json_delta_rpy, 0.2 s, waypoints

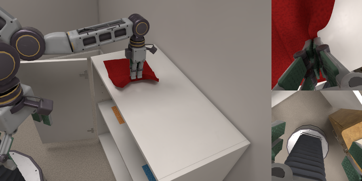R 507 23 1040, 0 0 -100, 0 -100 0, 112. L 592 575 860, 7 -8 -99, 61 -78 11, 2. Camera 813 -171 1480, -20 71 -68, 94 34 7

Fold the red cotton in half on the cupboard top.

{"right": {"position": {"x": 0.0, "y": 0.0, "z": -0.1}, "rotation": {"roll": 0.1, "pitch": -0.1, "yaw": 0.0}}, "left": {"position": {"x": -17.3, "y": 21.6, "z": 26.9}, "rotation": {"roll": -4.5, "pitch": -3.5, "yaw": 0.1}, "grip": 0.04}}
